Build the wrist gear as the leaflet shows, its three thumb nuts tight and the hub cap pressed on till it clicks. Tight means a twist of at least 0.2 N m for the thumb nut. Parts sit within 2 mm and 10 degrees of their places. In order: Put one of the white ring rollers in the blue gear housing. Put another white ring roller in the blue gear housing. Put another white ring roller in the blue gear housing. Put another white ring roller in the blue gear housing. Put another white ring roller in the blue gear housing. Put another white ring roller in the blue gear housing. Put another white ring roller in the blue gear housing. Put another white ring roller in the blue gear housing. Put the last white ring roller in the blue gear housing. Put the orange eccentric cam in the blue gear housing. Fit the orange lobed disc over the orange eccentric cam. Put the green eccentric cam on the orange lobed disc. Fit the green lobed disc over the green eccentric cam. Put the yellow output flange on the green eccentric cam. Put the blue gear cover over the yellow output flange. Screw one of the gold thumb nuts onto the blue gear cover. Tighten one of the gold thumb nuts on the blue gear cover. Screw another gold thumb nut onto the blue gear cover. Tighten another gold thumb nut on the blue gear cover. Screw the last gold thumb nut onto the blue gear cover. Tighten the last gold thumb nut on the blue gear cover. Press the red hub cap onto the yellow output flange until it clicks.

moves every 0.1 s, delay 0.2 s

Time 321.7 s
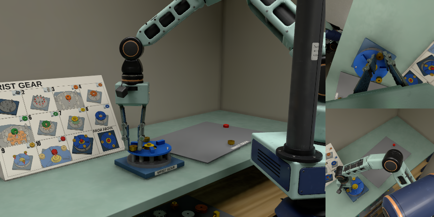C511 R477572491500600500401500517025e550453484

R500500500500540499500
R500500500500539500500
R500501500500539500500
R500501500500539500500
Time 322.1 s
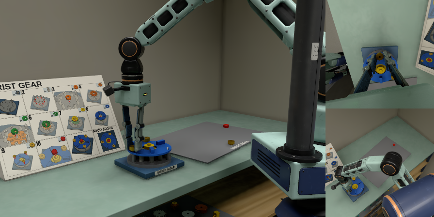C511 R477572491500600500424500565025e549452481

R500501500500539499500
R500501500500539499500e493498486
R500502500500540500500
R500502500500539500500
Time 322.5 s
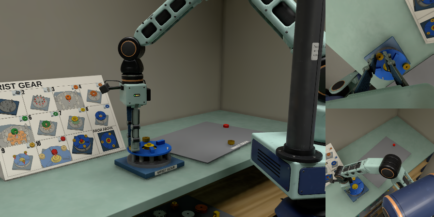C511 R477572491500600500481501598025e546451474

R500501499500539500500
R500501499500539499500
R500501499500539499500
R500500500500540500500
